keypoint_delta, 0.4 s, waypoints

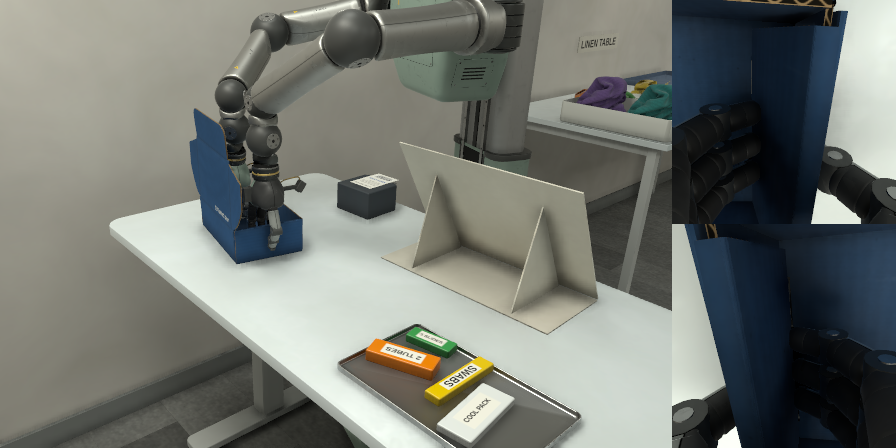R -255 589 1481, -8 99 14, 46 16 -87, 4, tips 0 -11 143, 23 11 145, 0 11 145, -23 11 144. L -141 573 1271, 3 100 -6, 46 -6 -89, 23, tips 0 18 143, 23 -23 146, 0 -23 146, -23 -22 146. Base. Camera 1361, 1 38 92, 100 -2 0

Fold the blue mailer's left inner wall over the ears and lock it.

R500508501503500498499498506t500519491i500492497m500492498r500493498 L500501499492501514507499485t500487495i500509498m500509498r500509498 B500500500
